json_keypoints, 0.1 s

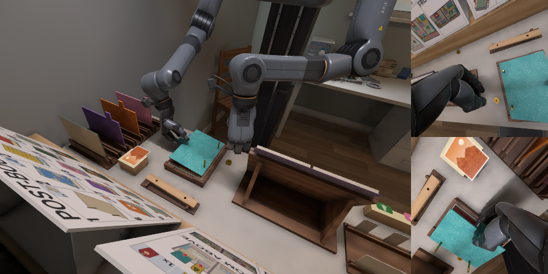R 484 -79 65, -16 88 -45, 10 -44 -90, 20, tips 16 30 124, 25 64 124, 6 67 124, -13 40 66. L 447 96 140, -39 -20 -90, -71 -55 43, 10, tips 17 -33 124, 25 -60 124, 6 -61 125, -14 -61 121. Base. Camera 861 274 513, -64 -43 -64, -61 79 8
{"right": {"points": [502.7, -185.0, 118.6, 481.9, -70.6, 82.9, 485.8, -87.9, 47.3], "thumb": [16.3, 29.6, 123.5], "index": [25.1, 64.5, 124.3], "middle": [5.6, 67.2, 123.9], "ring": [-13.1, 40.0, 66.0]}, "left": {"points": [494.4, 120.0, 248.1, 436.3, 87.8, 147.1, 457.9, 104.5, 133.9], "thumb": [16.6, -33.3, 123.8], "index": [24.7, -59.7, 124.4], "middle": [5.6, -60.6, 124.8], "ring": [-13.8, -61.0, 121.2]}, "base": [0.0, 0.0, 0.000]}

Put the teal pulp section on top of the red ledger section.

{"right": {"points": [505.5, -200.8, 118.9, 484.8, -86.2, 83.6, 488.7, -103.7, 47.5], "thumb": [16.5, 29.0, 123.2], "index": [25.3, 63.7, 124.1], "middle": [5.6, 67.2, 125.0], "ring": [-13.1, 39.9, 66.3]}, "left": {"points": [494.4, 119.8, 248.3, 436.2, 87.6, 147.2, 458.0, 104.4, 133.9], "thumb": [16.3, -33.4, 123.6], "index": [24.3, -60.0, 124.4], "middle": [5.6, -59.8, 124.1], "ring": [-13.4, -60.9, 121.2]}}
